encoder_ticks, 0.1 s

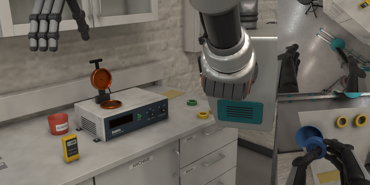R joints 88 114 -99 98 94 -78 -77, 242 -778 150, 3 6 -100, 48 87 7, 12, tips 0 -15 146, 23 8 144, 0 15 145, -23 6 144. L joints 6 133 9 90 -46 103 -83, 383 452 568, 0 0 -100, 0 -100 0, 126, tips 0 76 145, 23 -74 147, 0 -74 147, -23 -74 147. Torso joints 831. Base. Camera -13 994 639, 38 -88 -29, -92 -38 -5
3044,3343,927,3167,3112,1157,1167,12,0,-15,146,23,8,144,0,15,145,-23,6,144,2121,3559,2150,3077,1524,3216,1099,126,0,76,145,23,-74,147,0,-74,147,-23,-74,147,831,0,0,2048

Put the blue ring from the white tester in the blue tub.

3041,3347,923,3133,3116,1160,1128,0,0,-2,141,23,1,142,0,8,143,-23,-1,141,2121,3558,2150,3076,1523,3216,1098,126,0,76,145,23,-74,147,0,-74,147,-23,-74,147,831,0,0,2048
